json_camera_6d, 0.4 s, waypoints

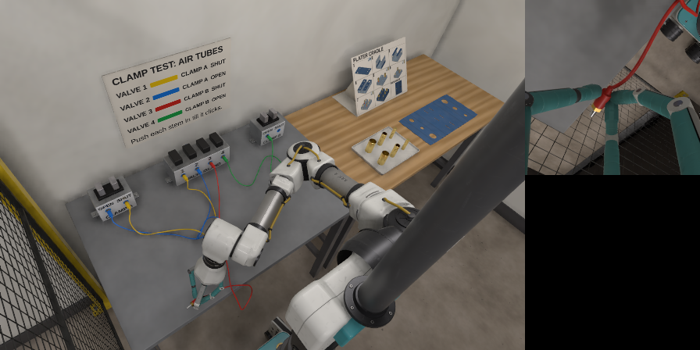R -183 368 988, -29 74 60, 69 60 -41, 6, tips 0 -20 199, 3 2 199, -5 2 200. Base. Camera 1955, 8 -62 -78
{"arm": {"position": [-0.183, 0.368, 0.988], "rotation": [0.666, -0.295, 0.685, 0.687, 0.600, -0.410], "gripper": 0.006, "thumb": [0.000, -0.020, 0.199], "index": [0.003, 0.002, 0.199], "middle": [-0.005, 0.002, 0.200]}, "base": [0.000, 0.000, 0.000]}

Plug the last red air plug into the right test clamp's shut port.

{"arm": {"position": [-0.182, 0.364, 0.984], "rotation": [0.666, -0.296, 0.685, 0.688, 0.598, -0.411], "gripper": 0.012, "thumb": [0.000, -0.010, 0.196], "index": [-0.013, -0.007, 0.192], "middle": [0.012, -0.007, 0.192]}, "base": [0.000, 0.000, 0.000]}
